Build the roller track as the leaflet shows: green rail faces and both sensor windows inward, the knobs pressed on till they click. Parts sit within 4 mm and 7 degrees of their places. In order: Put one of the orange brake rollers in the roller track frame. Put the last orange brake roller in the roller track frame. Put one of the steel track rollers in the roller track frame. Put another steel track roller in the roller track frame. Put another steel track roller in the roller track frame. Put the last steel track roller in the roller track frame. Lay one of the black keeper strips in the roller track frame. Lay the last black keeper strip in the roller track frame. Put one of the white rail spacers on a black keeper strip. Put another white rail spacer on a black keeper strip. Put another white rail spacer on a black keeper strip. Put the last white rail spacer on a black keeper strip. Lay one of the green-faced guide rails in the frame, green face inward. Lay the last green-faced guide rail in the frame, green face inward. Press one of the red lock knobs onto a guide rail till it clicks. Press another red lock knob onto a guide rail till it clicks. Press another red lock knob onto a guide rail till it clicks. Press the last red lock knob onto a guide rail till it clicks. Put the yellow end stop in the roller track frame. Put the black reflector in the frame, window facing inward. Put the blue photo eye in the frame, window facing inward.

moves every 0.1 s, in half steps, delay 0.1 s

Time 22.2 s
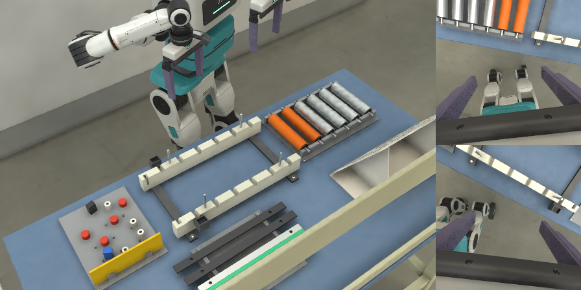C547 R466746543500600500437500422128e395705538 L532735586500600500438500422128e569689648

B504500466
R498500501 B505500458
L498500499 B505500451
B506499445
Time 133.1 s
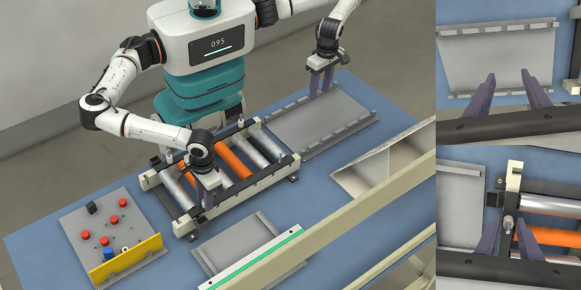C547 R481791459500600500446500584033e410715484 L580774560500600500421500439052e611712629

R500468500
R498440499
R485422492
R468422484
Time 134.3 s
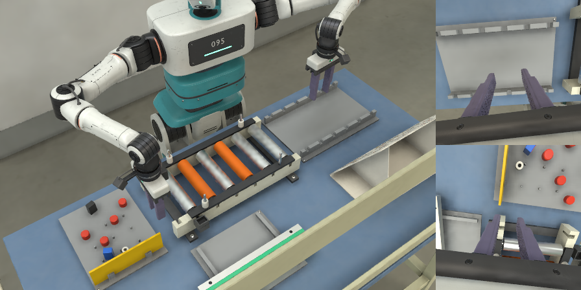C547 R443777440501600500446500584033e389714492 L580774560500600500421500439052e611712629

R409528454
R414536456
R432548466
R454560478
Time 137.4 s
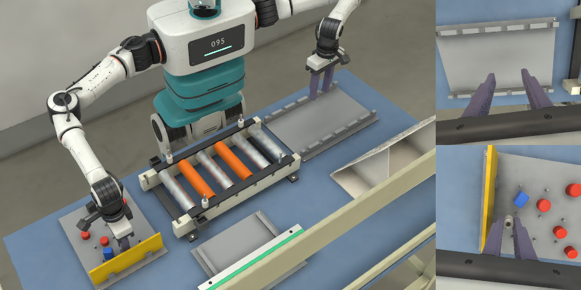C547 R422800430500600500446500584018e385722495 L580774560500600500421500439052e611712629

R500460500
R500478500
hold
hold
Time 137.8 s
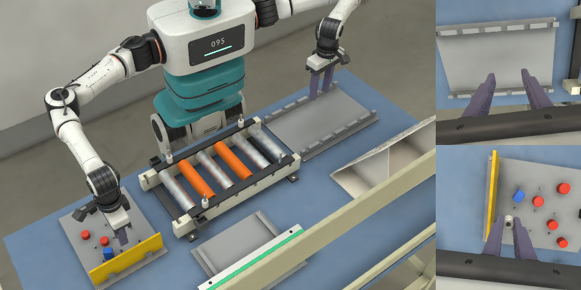C547 R422790430500600500446500584018e384719495 L580774560500600500421500439052e611712629

hold
R517490524500514500500
R534478551500528500500
R542472565500536500500
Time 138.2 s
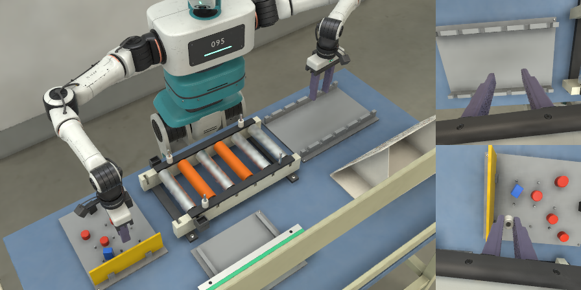C547 R425788435500600499455500589018e382719497 L580774560500600500421500439052e611712629

R545472570502538499500
R545472570502538499500e487488512
R548472571502538499500e492484509
R548472571502538499500
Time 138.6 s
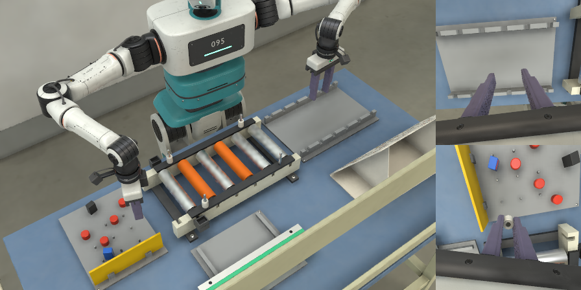C547 R436782451500600499483501598018e378717500 L580774560500600500421500439052e611712629

R545472570502540499500
R545472570501540498500
R545472570502536499500
R542474565502530499500
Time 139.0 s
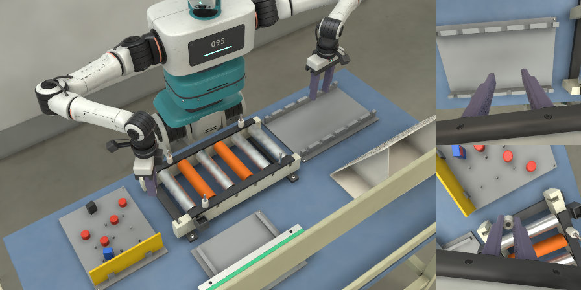C547 R446775466500600499512501599018e379715500 L580774560500600500421500439052e611712629

R537478554502524499500
R521488529502514499500
R507496508
hold
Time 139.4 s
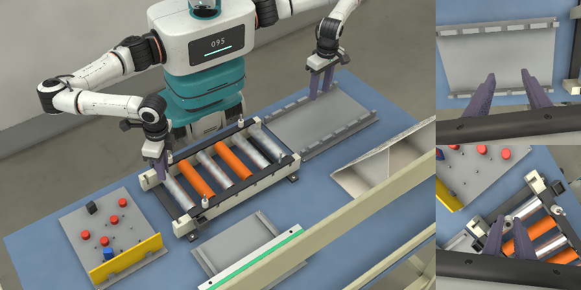C547 R451772474499600500523500597018e380714499 L580774560500600500421500439052e611712629

hold
B500500503
B499500510
B498500521
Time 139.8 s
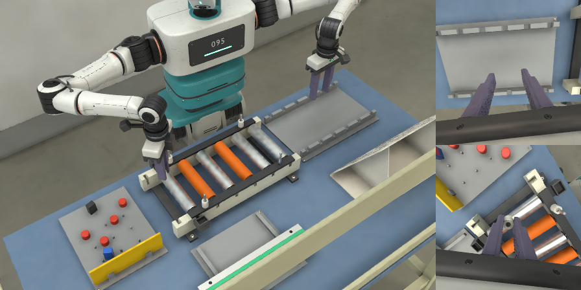C547 R451772473500600500522500597018e381714498 L580774561500600500421500438052e610712629

B498500533
R502500501 L501500502 B497500543
B496500552
L501500502 B495500559
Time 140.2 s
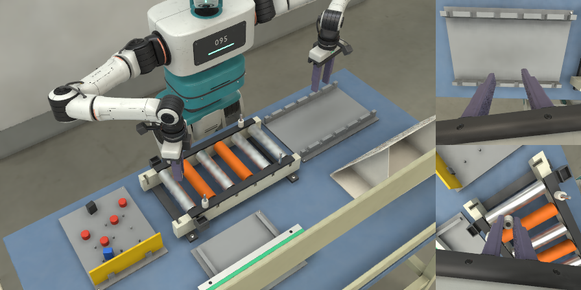C547 R465772472500600500511500599018e390714491 L583774574500600500428500430052e606712642

B495499566
R502500499 B495499571
L500500500 B495500575
B494500577
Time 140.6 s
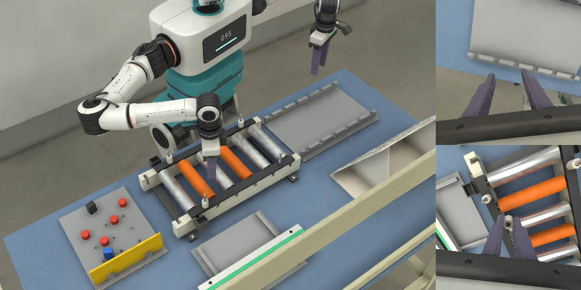C547 R494772475500600500488500599018e419714474 L584774602500600500447500415052e589713677

B494500577
B494499575
B495499571
B495500567
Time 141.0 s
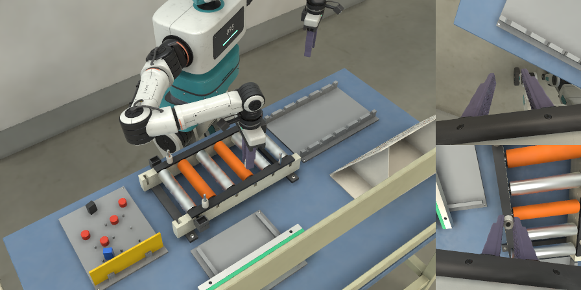C547 R520772485499600500465500594018e448714467 L579774629500600500468500405052e566713703

B496500561
B496500553
B497500544
R498500499 B498500534
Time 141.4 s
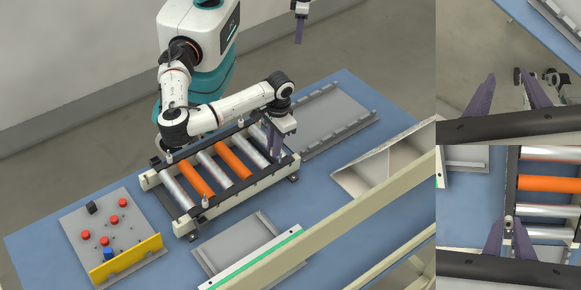C547 R537772496500600500450500587018e470714465 L571774648500600500484500401052e546713718

L501500498 B498500523
R499500498 B499500512
hold
R499500498
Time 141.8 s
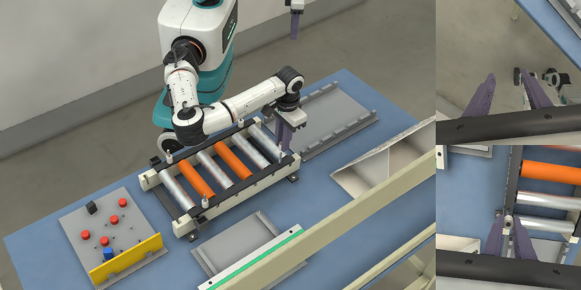C547 R542772499500600500446500584018e475714466 L569774652500600500489500401052e541712722

hold
hold
hold
hold
R500514500
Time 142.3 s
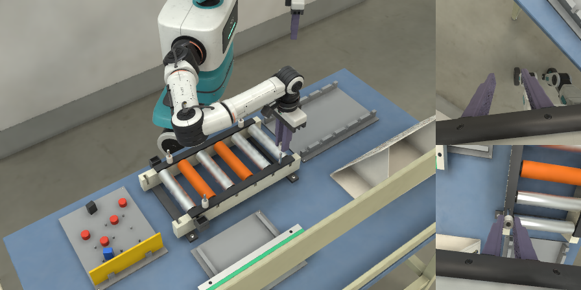C547 R541772499500600500446500584018e475714466 L569774652500600500489500401052e541712721

R498524501
R498524501
R500520500
R500534500
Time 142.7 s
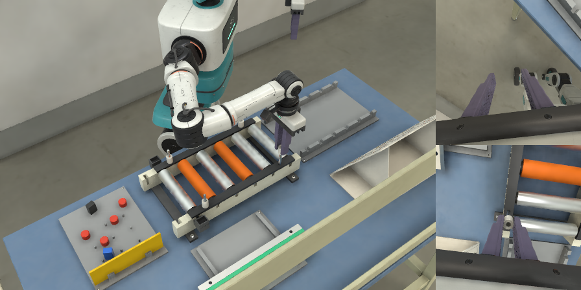C547 R541777499500600500446500584018e474715465 L569774652500600500489500401052e541712721

R500550500
R500554500
R500546500
R500532500
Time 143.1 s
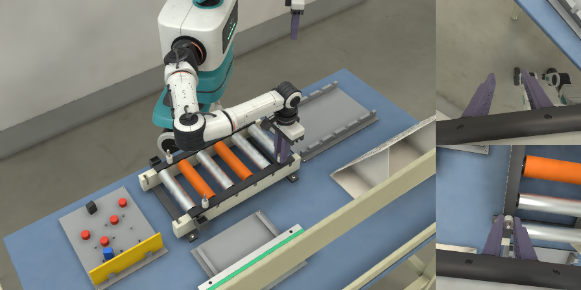C547 R541788499500600500446500584018e474718465 L569774652500600500489500401052e541712721

R500518500
R500508500
hold
hold
R500500500500500500514
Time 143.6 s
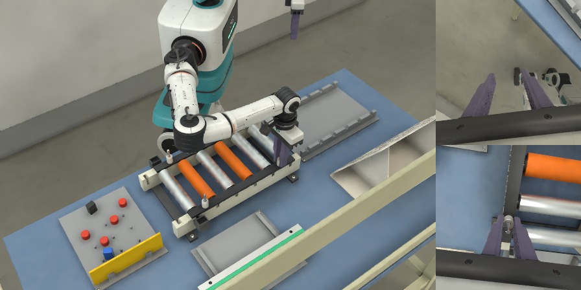C547 R541790499500600500446500584018e474719465 L569774652500600500489500401052e541712721

hold
hold
hold
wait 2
R500484500500500500510
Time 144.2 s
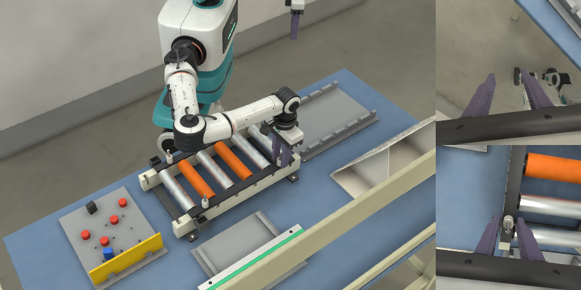C547 R541790499500600500446500584032e474719465 L569774652500600500489500401052e541712721

R500454500500502500500
R499434496500518500500
R495428489500544500500
R486438473500560500500e479484500
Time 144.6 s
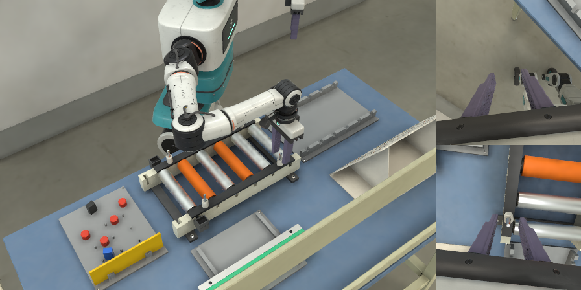C547 R541780498500600500455500589042e473716465 L569774652500600500489500401052e541712721

R478458452500566500500e464494498
R471480438501566502500e458506498
R468498432501566502500e451516498
R468508432500566500500e450516500
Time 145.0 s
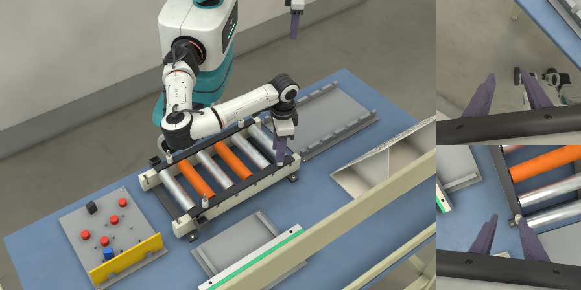C547 R537772489500600500498500600042e466716465 L569774652500600500489500401052e541712721

R468512432500566500500
R469512430498566501500
R467512430498564501500
R469512430500564500500
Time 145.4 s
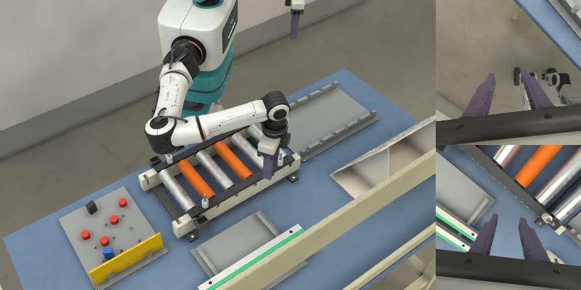C547 R529774472500600500553500585042e454721465 L569774652500600500489500401052e541712721

R468512432500566500500
R468512432498566501500
R470510432498566501500
R469510430498566501500
